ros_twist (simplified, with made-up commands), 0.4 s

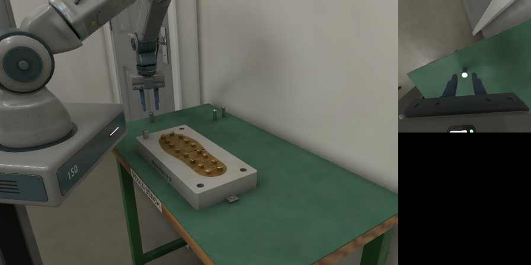R 140 498 841, -1 0 -100, 92 40 -1, 34. Base. Camera 531 -580 1231, -18 90 -40, 98 18 -4

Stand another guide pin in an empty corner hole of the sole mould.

twist: {linear: {x: 0.002, y: -0.001, z: -0.017}, angular: {x: 0.00, y: 0.00, z: 0.00}}
gripper: {position: 0.034}
cmd_vel: {linear: {x: 0.000, y: 0.000}, angular: {z: 0.000}}
